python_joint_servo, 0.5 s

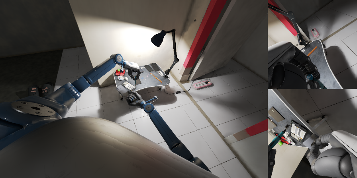R joints 24 -2 -58 67 85 -18 110, 653 373 364, 31 87 38, 13 35 -93, 0, tips 46 111 135, 41 156 173, 7 57 91, -14 54 83, -31 53 78. L joints 30 43 -26 79 75 -59 -37, 796 388 384, 4 -10 -99, -74 67 -10, 1, tips 21 -57 176, 34 -79 178, 9 -81 178, -14 -61 79, -32 -60 72. Torso joints 5. Camera 123 39 1114, 57 30 -76, 47 -88 0
right.servo_j([0.411, -0.033, -1.004, 1.172, 1.485, -0.320, 1.924])
right.gripper.move(0.000)
right.move_thumb(0.046, 0.111, 0.135)
right.move_index(0.041, 0.156, 0.173)
right.move_middle(0.007, 0.057, 0.091)
right.move_ring(-0.014, 0.054, 0.083)
right.move_little(-0.031, 0.053, 0.078)
left.servo_j([0.526, 0.750, -0.452, 1.376, 1.310, -1.035, -0.652])
left.gripper.move(0.001)
left.move_thumb(0.021, -0.057, 0.176)
left.move_index(0.034, -0.079, 0.178)
left.move_middle(0.009, -0.081, 0.178)
left.move_ring(-0.014, -0.061, 0.079)
left.move_little(-0.032, -0.060, 0.072)
torso.move(0.005)

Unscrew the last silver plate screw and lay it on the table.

right.servo_j([0.411, -0.033, -1.004, 1.172, 1.484, -0.319, 1.926])
right.move_thumb(0.046, 0.112, 0.135)
right.move_index(0.041, 0.156, 0.172)
right.move_middle(0.007, 0.057, 0.090)
right.move_little(-0.031, 0.053, 0.077)
left.servo_j([0.376, 0.729, -0.394, 1.620, 0.721, -0.955, 0.183])
left.gripper.move(0.000)
left.move_thumb(0.023, -0.070, 0.171)
left.move_index(0.031, -0.070, 0.175)
left.move_middle(0.009, -0.075, 0.175)
left.move_little(-0.031, -0.060, 0.072)
